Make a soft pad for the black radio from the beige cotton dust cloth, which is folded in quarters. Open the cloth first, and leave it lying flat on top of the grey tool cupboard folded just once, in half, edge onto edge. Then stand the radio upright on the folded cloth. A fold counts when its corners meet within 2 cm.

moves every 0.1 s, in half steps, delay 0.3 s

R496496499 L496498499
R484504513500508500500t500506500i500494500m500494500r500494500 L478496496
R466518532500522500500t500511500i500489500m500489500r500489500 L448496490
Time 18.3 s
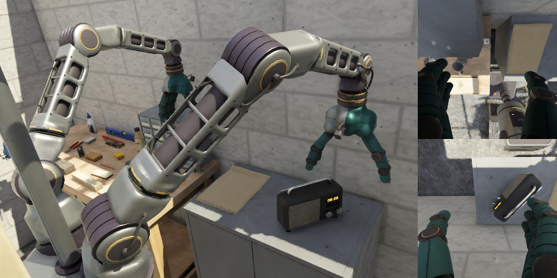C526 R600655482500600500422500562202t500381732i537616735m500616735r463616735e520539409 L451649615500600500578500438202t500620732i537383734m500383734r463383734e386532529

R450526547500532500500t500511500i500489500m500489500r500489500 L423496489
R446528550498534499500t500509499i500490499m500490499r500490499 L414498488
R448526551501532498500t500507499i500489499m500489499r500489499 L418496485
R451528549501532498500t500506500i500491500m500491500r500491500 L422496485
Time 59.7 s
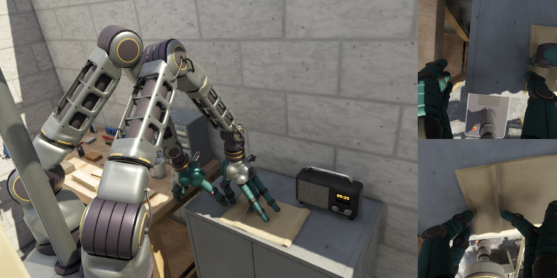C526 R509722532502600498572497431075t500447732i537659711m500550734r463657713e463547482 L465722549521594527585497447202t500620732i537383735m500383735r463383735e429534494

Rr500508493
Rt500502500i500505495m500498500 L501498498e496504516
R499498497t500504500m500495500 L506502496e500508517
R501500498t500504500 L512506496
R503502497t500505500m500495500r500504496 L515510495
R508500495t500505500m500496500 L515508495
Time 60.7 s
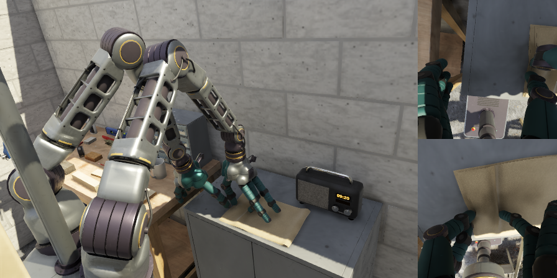C526 R510723532502600498572497431062t500453732i537658712m500544734r463660711e465548482 L468725549521594527585497447202t500620732i537383735m500383735r463383735e432537495

R501498496t500500501i500504497m500503501r500505495 L498498499
Rm500503501r500503497
Ri500506494
Ri500506494
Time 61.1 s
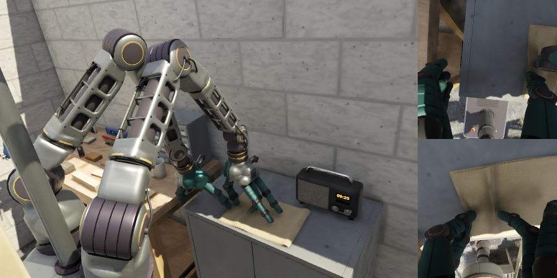C526 R512723531502600498572497431053t500456731i537656714m500538733r463661709e466548481 L468725549521594527585497447202t500620732i537383735m500383735r463383735e432537495

Ri500506494
Ri500508493
hold
Ri500504496 L497496497
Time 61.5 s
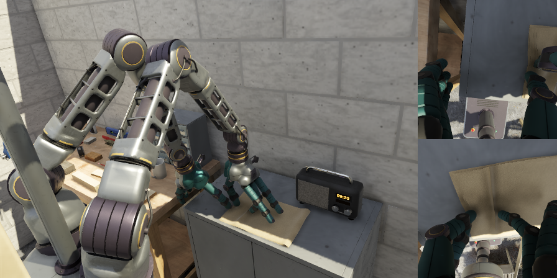C526 R512723531502600498572497431059t500455732i537656714m500542734r463664707e466548481 L468725549521594527585497447202t500620732i537383735m500383735r463383735e432537495

Ri500505495
Ri500506495
Ri500506494
hold
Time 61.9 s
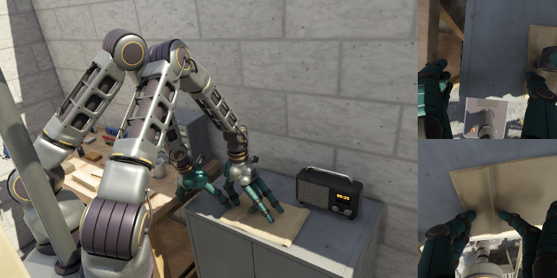C526 R512723531502600498572497431059t500455732i537659712m500542734r463664707e466548482 L468725549521594527585497447202t500620732i537383735m500383735r463383735e432537495

Ri500501499 L500498500
L501502498
L501506498
L501506498
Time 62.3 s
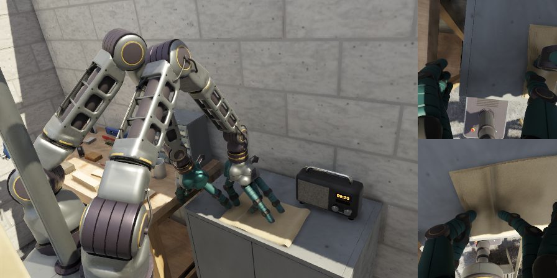C526 R512723531502600498572497431059t500455732i537664707m500542734r463664707e466548482 L468725549521594527585497447202t500620732i537383735m500383735r463383735e432537495

L498504499
L498502499
L498502499
L499502497
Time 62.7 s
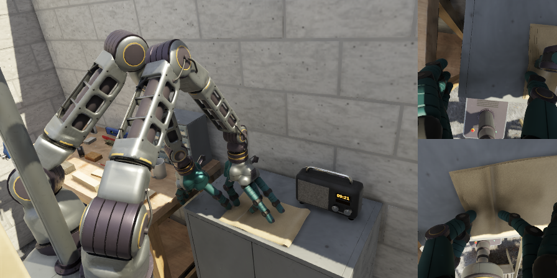C526 R512723531502600498572497431059t500455732i537664707m500542734r463664707e466548481 L469727549521594527585497447202t500620732i537383735m500383735r463383735e433539495

L499502497
hold
hold
L498498499502502501500
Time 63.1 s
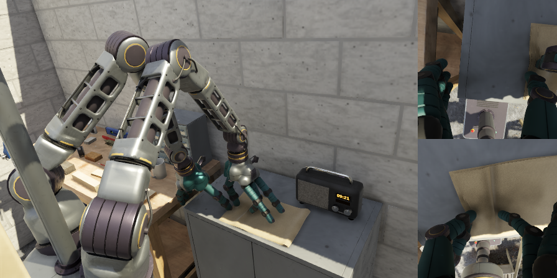C526 R512723531502600498572497431059t500455732i537664707m500542734r463664707e466548481 L469728549521594527585496447202t500620732i537383735m500383735r463383735e433539496

hold
hold
L499492497
L499486497
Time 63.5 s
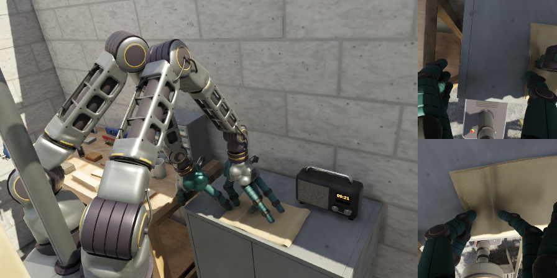C526 R512723531502600498572497431059t500455732i537664707m500542734r463664707e466548482 L469728549522594527584496446202t500620732i537383735m500383735r463383735e433539497

L501486496
L505492493
L504500495
L501506496e506512513
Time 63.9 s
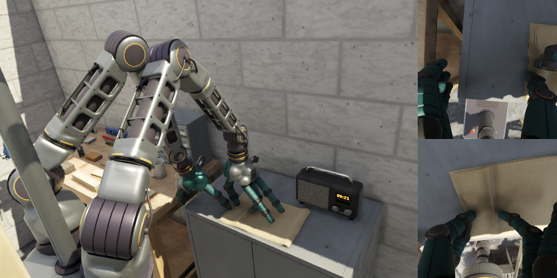C526 R512723531502600498572497431059t500455732i537664707m500542734r463664707e466548482 L469727549522594527584496446202t500620732i537383735m500383735r463383735e432538495

L498506499e502510516
hold
hold
hold
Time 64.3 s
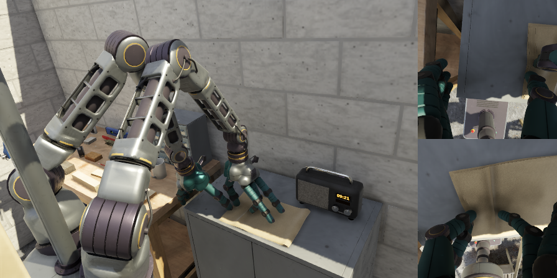C526 R512723531502600498572497431059t500455732i537664707m500542734r463664707e466548482 L469727548521594527584497446202t500620732i537383735m500383735r463383735e433539496

hold
L499500497
hold
L498500499
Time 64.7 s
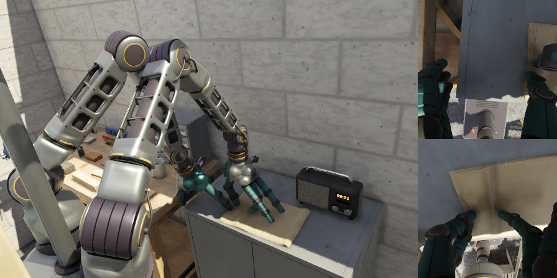C526 R512723531502600498572497431059t500455732i537664707m500542734r463664707e466548482 L469728548522594527584496446202t500620732i537383735m500383735r463383735e433539497

L498500499
Lt500499501
hold
L499500497t500498501
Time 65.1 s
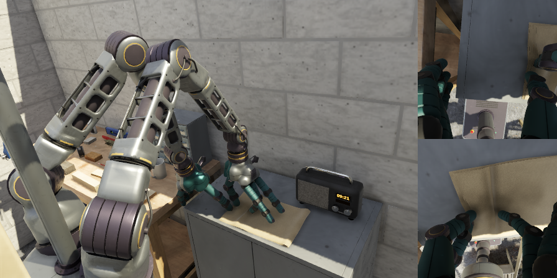C526 R512723531502600498572497431059t500455732i537664707m500542734r463664707e466548482 L469728548522594527584495446202t500620732i537383735m500383735r463383735e433539497

hold
hold
L498500499
hold
R503498497502498501500 Lt500498500
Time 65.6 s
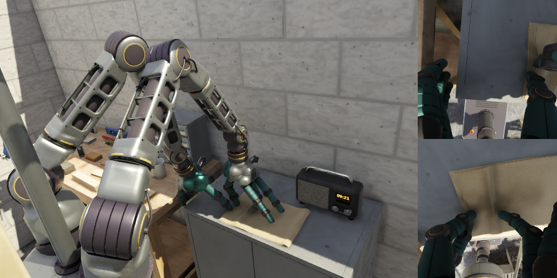C526 R512723531502600498572497431059t500455732i537664707m500542734r463664707e466548482 L469728548523594526584495446202t500620732i537383735m500383735r463383735e432539498

R504500495 L499502497
R504502495502500501500
R501502498
hold
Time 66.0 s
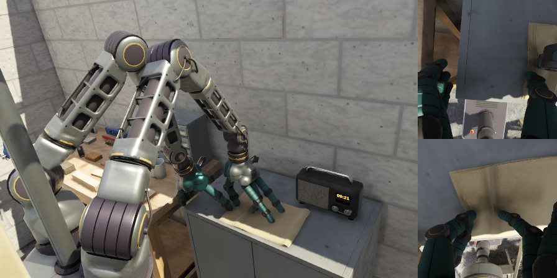C526 R513724530502600499573498431059t500455732i537664707m500542735r463664707e467548481 L469728548523594526584495446202t500620731i537383735m500383735r463383735e432539498

L498502499t500498501
hold
hold
R501498496t500506500m500495500 L498502499
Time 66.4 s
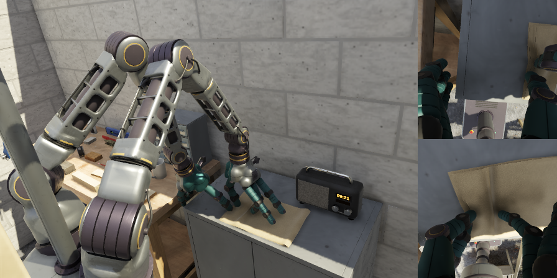C526 R513724530501600499572498431059t500455732i537664707m500542735r463664707e468548481 L470728548523594526584495446202t500620731i537383735m500383735r463383735e432540498

R502498494t500511500m500489500
R505498493t500513500m500488500 Lt500497502
R505498493t500504499i500499501m500495499r500499501
R505498493t500502499i500500499m500499500r500501500
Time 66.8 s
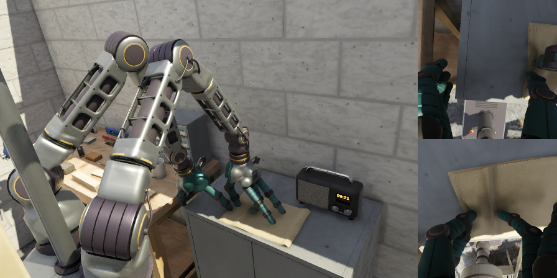C526 R513724530501600499572499431050t500459732i537664707m500537735r463664707e468548481 L470728548523594526584494446202t500620731i537383735m500383735r463383735e432540499

R504498495t500503499i500500499m500498500 L497504497
R504498495t500508498i500496504m500491498r500495504
R504498495t500502500i500501500m500499500r500499500 L496502499
R505498493t500501500m500499500r500502498 Lt500496501
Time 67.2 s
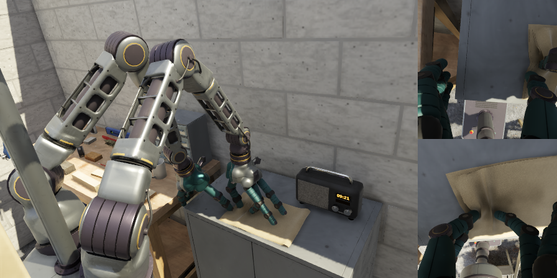C526 R514724529501600499572499431039t500464732i537663707m500531734r463665706e469548480 L470728548523594526584494446202t500620732i537383735m500383735r463383735e432540499

Rt500505499i500498502m500493498r500503497
R501496496t500510497i500491507m500486495r500498502 Lt500495502
Rt500510497i500488510m500487496r500492506 L496502499t500495502
Ri500490508m500494499r500491507 L496504499
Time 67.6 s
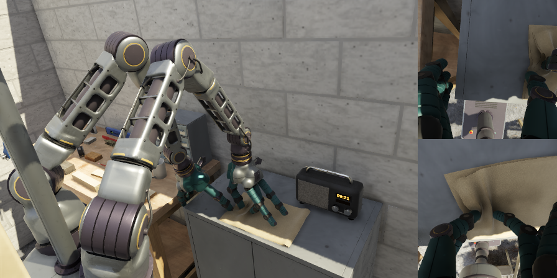C526 R515724528501600499572499431031t500466732i537663708m500526733r463658712e470548480 L470728548523594526584494446202t500620731i537383735m500383735r463383735e432540499

R498498499t500502500i500490507m500501501r500492506
Rt500500501i500489507m500504502 L496502499t500495502
Rt500498502i500490507m500504503
Ri500493504m500503502r500501499
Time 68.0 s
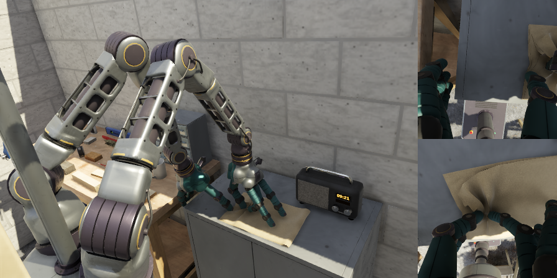C526 R515724528501600499572498431011t500475729i537650719m500515730r463646722e470548480 L470729548524594526584494446202t500620732i537383735m500383735r463383735e432540499

R499490497t500494502i500502499m500508502r500506496 L496496499t500495502
R499484497t500485502i500516489m500518502r500507495 L496490499
R492484503t500480501i500520486m500524501r500518486 L496488500t500495502
R486490509t500483500i500514489m500519500r500514488 L493490502
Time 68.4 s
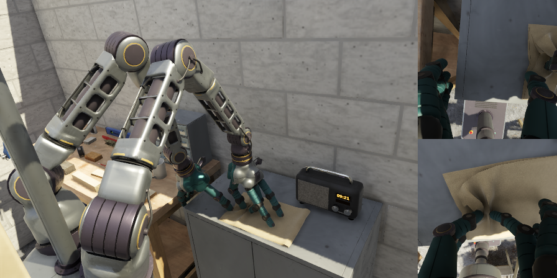C526 R515724528501600499572498431019t500473731i537640725m500520733r463644723e469547480 L470728548523594526584494446202t500620732i537383735m500383735r463383735e432539499

R482496512i500508493m500511500r500511490 L492492503t500498501
R482498512i500506494 L492496505t500501500
R482498512i500506494r500510491 L494498504t500503499
R484496513i500506494 L496500500t500504498
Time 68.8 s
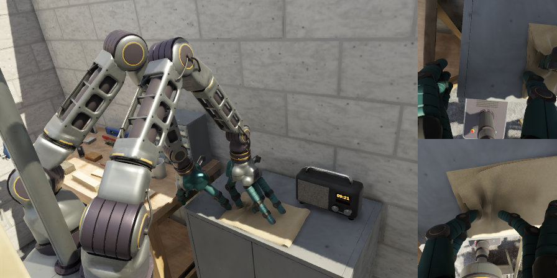C526 R513722530501600499572498431063t500453732i537658712m500544734r463656714e467546480 L469727548522594527584496446202t500616733i537383735m500383735r463383735e432538497

R487496512i500504496r500506494 L498500499
R491498507r500504496 L498500499
R493498502i500504496r500505496
R496498499i500504496 L499498497
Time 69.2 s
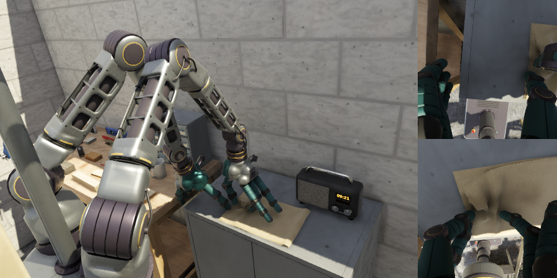C526 R510722533502600499572498431065t500452732i537657713m500546734r463660710e465547481 L468727549521594527584496446202t500619732i537383735m500383735r463383735e432539497

Ri500504496r500503497
Ri500504497
hold
Ri500507494
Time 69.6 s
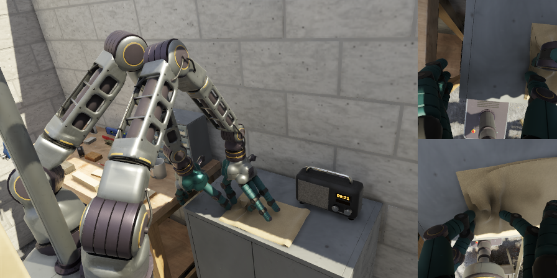C526 R510723533502600499572498431065t500452732i537654715m500546734r463665706e464547482 L468728549521594527584496446202t500620732i537383735m500383735r463383735e432539498

Ri500506494
Ri500506494e513506499 Lt500500501
Ri500506494e522504493
R499498497i500507494e527502491
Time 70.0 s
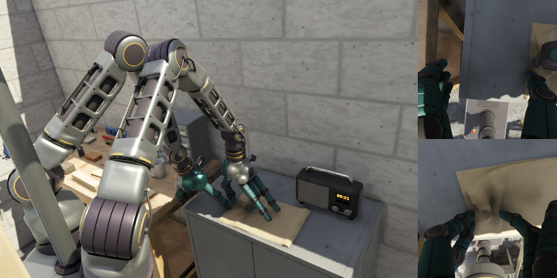C526 R510723533501600499572498431065t500452732i537658712m500546734r463664706e464547482 L468728549521594527584496446202t500620732i537383735m500383735r463383735e432539498

R496496500500502500500t500495500m500505500e521504495 Lt500499500
R491496507501508498500t500489500i500506494m500511500e502508505
R490496513501510498500
R498498523i500504496
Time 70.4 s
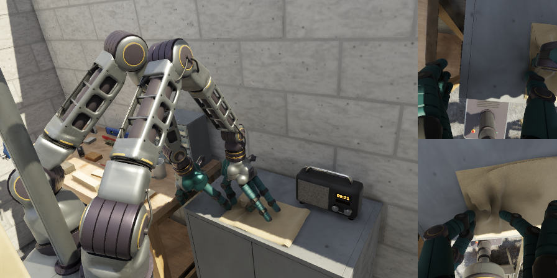C526 R510723533502600499572498431067t500451732i537661710m500547734r463664706e468547480 L468727549521594527584496446202t500620732i537383735m500383735r463383735e432539498

R507498526
R516500525i500506494
R518502514i500506494
R516500504502500501500
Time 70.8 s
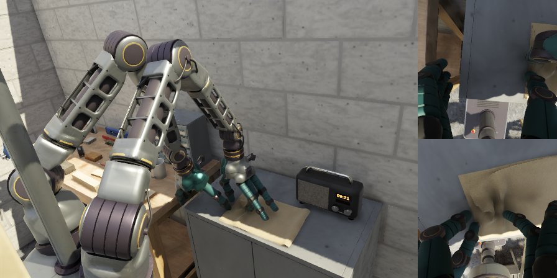C526 R509723537503600499569497427086t500442732i537660711m500556734r463664706e467549482 L468727549522594527584496446202t500619732i537383735m500383735r463383735e432539498

R510498497i500506494
R503496497502500501500i500506494
hold
hold
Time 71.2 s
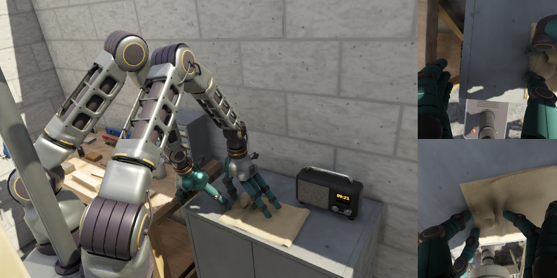C526 R513723539502600499569498427087t500441732i537660711m500556734r463664706e469551482 L468728549522594527584496446202t500619732i537383735m500383735r463383735e432539498

hold
R501498496t500502500i500505495m500498500
R502498494t500508500m500492500
R505498493t500512500i500505495m500488500 Lt500500499
R504498495t500512500m500488500
R505496493t500512500m500488500
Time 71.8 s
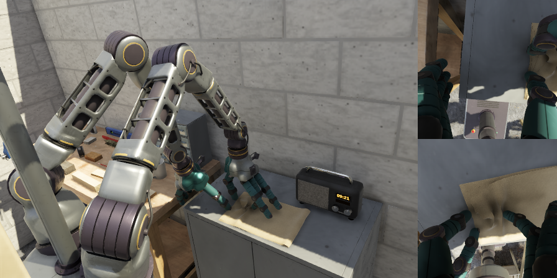C526 R513724539502600499569498427082t500443732i537659712m500554734r463664706e470551482 L468728549521594527584496446202t500619732i537383735m500383735r463383735e432539498

R502496494t500507500m500495500
R503496493t500505499i500504496m500492498r500497503 Lt500500501
R502498494t500510498i500499500m500485496r500490508
R505498493t500513496i500495504m500480494r500490508
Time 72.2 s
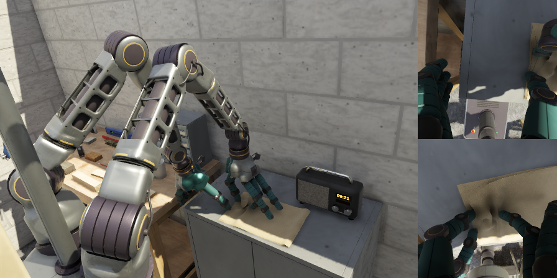C526 R514724538502600499569498427056t500456732i537658712m500540734r463664706e470550482 L468728549521594527584496446202t500619731i537383735m500383735r463383735e432539497

R502496494t500512497i500493505m500484496r500490508
R503496493t500509498i500494504m500490498r500490507
R502496494t500504500i500496503m500498501r500490507
R503498493t500501502m500502503r500489507
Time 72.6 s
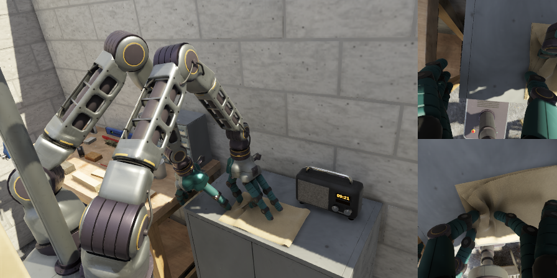C526 R515724537502600499569498427028t500467729i537650719m500524730r463655714e471550481 L468728549521594527584496446202t500620732i537383735m500383735r463383735e432539497

R502498494t500499502i500502499m500504503r500489507
R503496493i500502498m500504502r500489506
R502496494t500499501i500504497
Ri500506496m500503501r500502499
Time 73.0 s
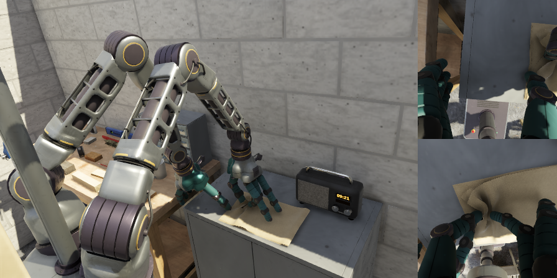C526 R516724536502600499569498427021t500472729i537642724m500521731r463642723e472550481 L468728549521594527584496446202t500619732i537383735m500383735r463383735e432539498

R499498497t500499501i500504497m500503501r500509495
Ri500506495m500503501r500513492
Rt500492502i500512491m500510502r500521485 Lt500500499
Rt500490501i500515488r500520485
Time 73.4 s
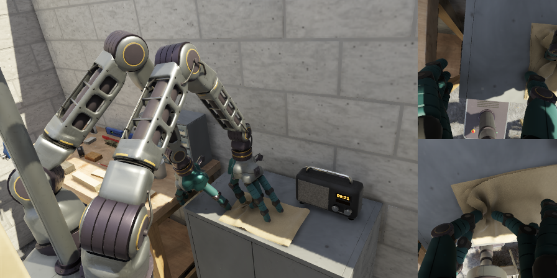C526 R516724535502600499569498427025t500470731i537647721m500524733r463637726e472550480 L468728549521594527584496446202t500619732i537383735m500383735r463383735e432539498

Rt500490501i500512490r500515488
Rt500497500
Rt500501500
Rm500499500 Lt500500501
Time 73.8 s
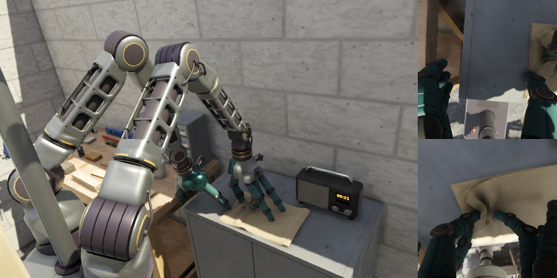C526 R516724535502600499569498427042t500463732i537660710m500533735r463659710e472550481 L468728549521594527584496446202t500619731i537383735m500383735r463383735e432539498

R501496498t500506500m500495500
Rt500506500
R501496496t500506500m500495500
Rt500506500m500495500
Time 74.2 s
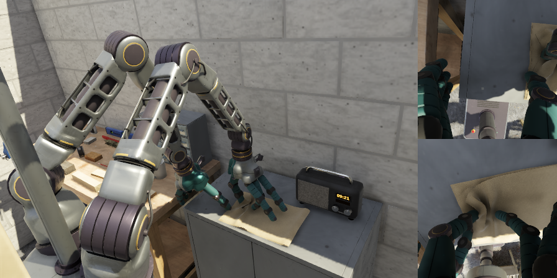C526 R517724535502600499569498427041t500463732i537664707m500533735r463663707e472550480 L468728549521594527584496446202t500620732i537383735m500383735r463383735e432539497

R501498496t500506500m500495500
R501498496t500506500m500495500
Rt500506500m500495500
R500498496t500506500m500495500
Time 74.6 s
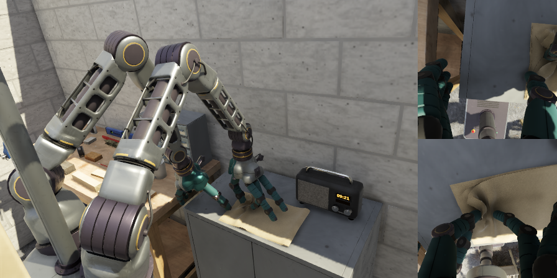C526 R517724535502600499569498427027t500470732i537664707m500526735r463663707e472550480 L468728549521594527584496446202t500620732i537383735m500383735r463383735e432539498

R500498496t500506500m500495500
R502496494t500506500m500495500
Rt500506500m500494500
R501496496t500506500m500494500
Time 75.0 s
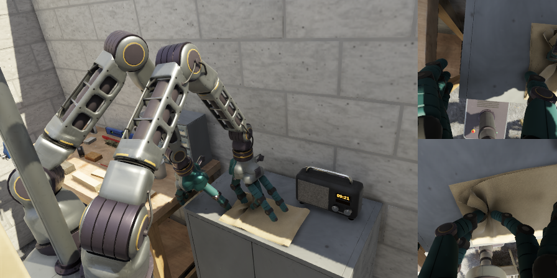C526 R517724534502600499569498427015t500477732i537664707m500520735r463663707e473550480 L468728549521594527584496446202t500620732i537383735m500383735r463383735e432539498

R499498497t500506500m500494500
Rt500506500m500494500
Rt500506499m500494499 Lt500499499
Rt500507499m500492499
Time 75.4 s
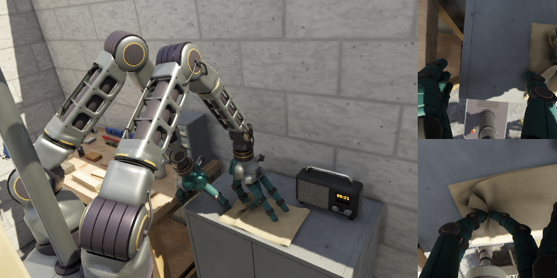C526 R518724534502600499569498427002t500484732i537664707m500514735r463663707e473550480 L468728549521594527584496446202t500620732i537383735m500383735r463383735e432539498

Rt500506498i500499501m500492497r500499501
Rt500511495i500493506m500483493r500494506
R499498497t500517493i500490508m500476489r500490508 Lt500501500
Rt500517492i500490508m500475488r500490508 Lt500501501
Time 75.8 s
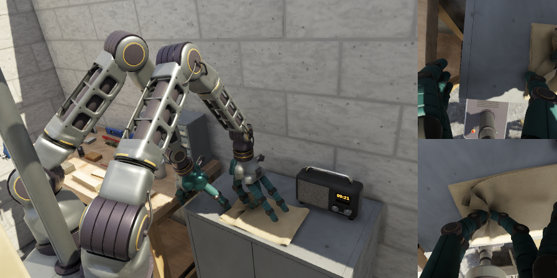C526 R518724534502600499569498427000t500485734i537664707m500513737r463663707e473550480 L468728549521594527584496446202t500619731i537383735m500383735r463383735e432539498

R500488496i500490508r500490508
R502472494i500490507r500490507
R504458495i500489507r500489507
R506454496i500489507r500489507 Lt500499500
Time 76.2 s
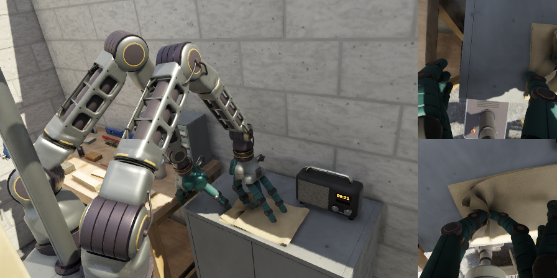C526 R518724534502600499569498427000t500485733i537652717m500513736r463652716e473549480 L468728549521594527584496446202t500620732i537383735m500383735r463383735e432539497

R507456494i500489506r500489506
R507456494i500489506r500489506
R504468495i500490505r500490505
R501482498i500491504r500491504
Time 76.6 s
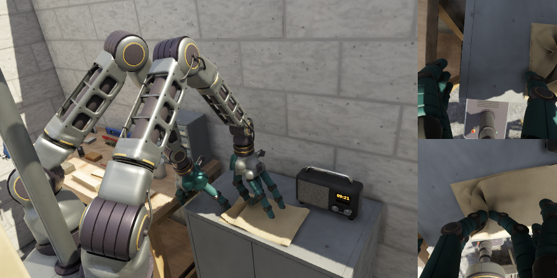C526 R519715533502600500569498427000t500485733i537638726m500513736r463638726e472544476 L468728549521594527584496446202t500619732i537383735m500383735r463383735e432539498

Ri500493503r500493503
hold
hold
hold
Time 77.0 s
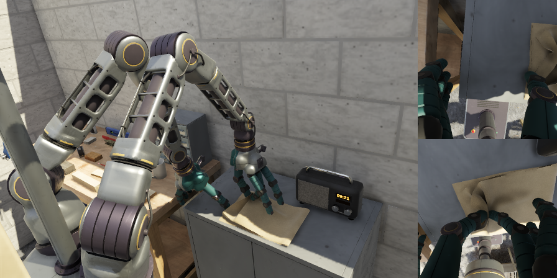C526 R520711532502600499569498427000t500485733i537626731m500513736r463625731e472542474 L468728549521594527584496446202t500619732i537383735m500383735r463383735e432539498

hold
R496496499
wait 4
R499498497500498500500 L502492501
R497502497499494502500 L506488502
R497506497 L516490504
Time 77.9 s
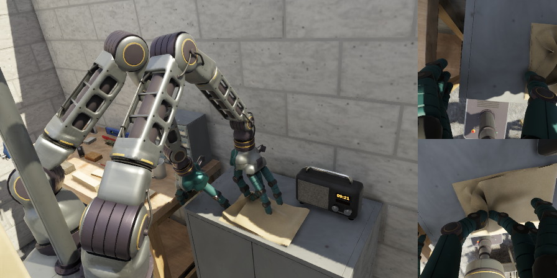C526 R520711532502600499569498427000t500485733i537625732m500513736r463625732e471542474 L468728549521594527584496446202t500619732i537383735m500383735r463383735e432539498

R500512496 L522496504
R500516496 L520504504
R500518496 L510506502
R498516495 L500508500
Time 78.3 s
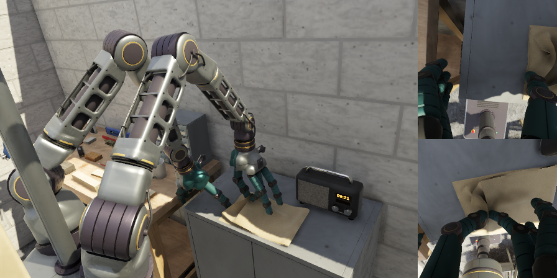C526 R519713532501600499571498429000t500485733i537625732m500513736r463625732e473543475 L470726550521594527584496446202t500619732i537383735m500383735r463383735e432539497

R498514495 L498506499
R497508497 L498506499
hold
R498498499
